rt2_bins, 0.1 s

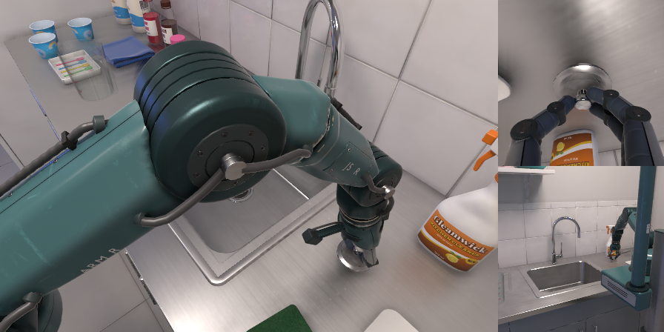R 597 -227 968, 24 -10 -97, 40 92 0, 12, tips 0 -13 122, 10 12 123, -10 15 124. Camera 271 -313 1460, 44 53 -72, 78 -63 1

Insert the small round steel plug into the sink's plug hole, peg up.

0 126 140 138 128 128 133 255 128 128 128 128 128 128 128 128 128
